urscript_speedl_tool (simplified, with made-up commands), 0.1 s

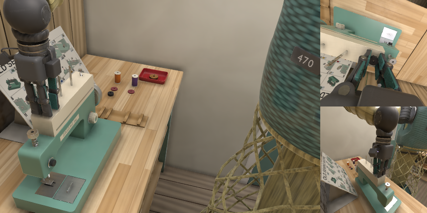R -251 425 571, 0 100 0, -21 0 -98, 22. Base. Camera 694, 5 58 81, 100 -9 0

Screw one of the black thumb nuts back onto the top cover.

speedl(in_tool([0.002, 0.003, 0.001, -0.03, 0.02, 1.89]), a=5)
rq_move(227)
set_base([0.000, 0.000, 0.00])
